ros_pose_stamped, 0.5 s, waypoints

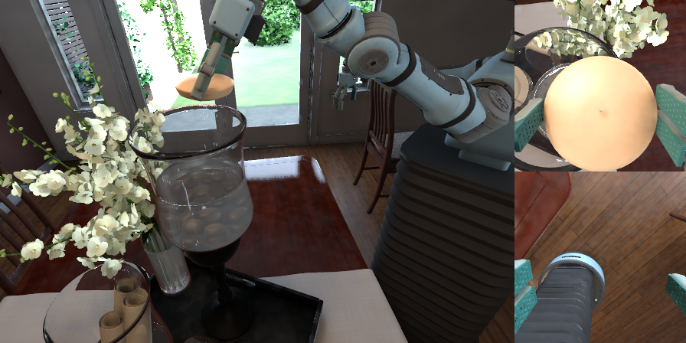R 552 -212 279, 0 0 -100, 0 -100 0, 120. L 381 635 632, 39 35 -85, 67 -74 0, 101. Camera -32 919 779, 60 -57 -57, -72 -69 -6
right_pose: {position: {x: 0.5524, y: -0.2122, z: 0.2786}, orientation: {x: -1.000, y: 0.000, z: 0.001, w: 0.000}}
right_gripper: {position: 0.1200}
left_pose: {position: {x: 0.3806, y: 0.6351, z: 0.6323}, orientation: {x: -0.899, y: -0.344, z: -0.252, w: 0.098}}
left_gripper: {position: 0.1006}

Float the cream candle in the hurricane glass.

right_pose: {position: {x: 0.5524, y: -0.2126, z: 0.2787}, orientation: {x: -1.000, y: 0.000, z: 0.000, w: 0.000}}
left_pose: {position: {x: 0.3450, y: 0.6720, z: 0.6224}, orientation: {x: -0.878, y: -0.393, z: -0.247, w: 0.115}}
left_gripper: {position: 0.0898}
